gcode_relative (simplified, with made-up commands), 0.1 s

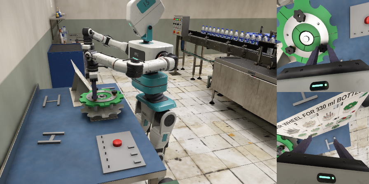R 360 -380 257, 0 0 -100, -64 -77 0, 98. L 483 52 170, 0 0 -100, 30 95 0, 37. Base. Camera 897 1263 699, -48 -79 -37, -86 52 1

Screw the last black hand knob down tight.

T2 G91 G1 X0.0 Y0.0 Z0.0 A0.0 B0.0 C-10.5 S51.4
